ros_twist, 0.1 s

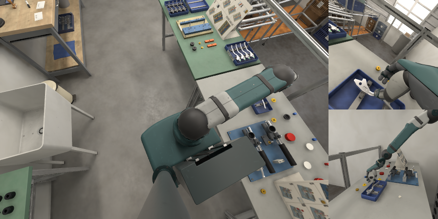R 113 -725 96, 15 -2 -99, -16 -99 0, 25, tips 15 27 125, 24 67 125, 7 67 125. Base. Head -25 68. Camera -9 148 928, 34 -16 -93, -42 -91 0

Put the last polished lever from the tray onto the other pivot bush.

twist: {linear: {x: -0.004, y: 0.011, z: -0.143}, angular: {x: 0.00, y: 0.00, z: 0.00}}
gripper: {position: 0.025}
thumb: {thumb_x: 0.000, thumb_y: 0.000, thumb_z: 0.000}
index: {index_x: 0.000, index_y: 0.000, index_z: 0.000}
middle: {middle_x: 0.000, middle_y: 0.000, middle_z: 0.000}
cmd_vel: {linear: {x: 0.000, y: 0.000}, angular: {z: 0.00}}
head: {pan: 0.00, tilt: 0.00}
